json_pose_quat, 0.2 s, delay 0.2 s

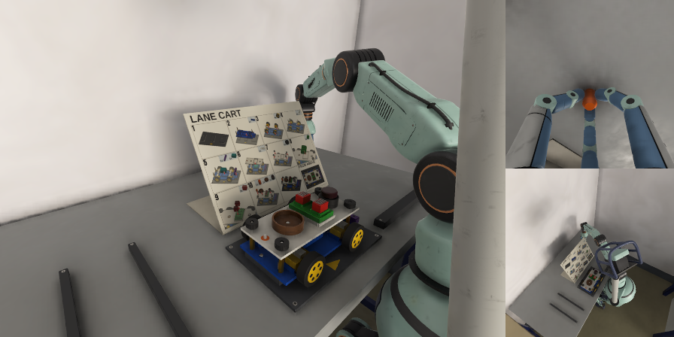R 554 -319 25, 0 0 -100, -93 -36 1, 21, tips 0 -18 147, 15 9 147, -17 10 147. Base. Camera -90 510 360, 71 -60 -37, -65 -76 0
{"arm": {"position": [0.554, -0.319, 0.025], "rotation": [0.003, 0.823, -0.568, -0.001], "gripper": 0.021, "thumb": [0.000, -0.018, 0.147], "index": [0.015, 0.009, 0.147], "middle": [-0.017, 0.010, 0.147]}, "base": [0.000, 0.000, 0.000]}

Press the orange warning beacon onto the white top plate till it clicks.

{"arm": {"gripper": 0.002, "thumb": [0.000, -0.002, 0.139], "index": [-0.004, -0.002, 0.135], "middle": [0.001, -0.001, 0.136]}}
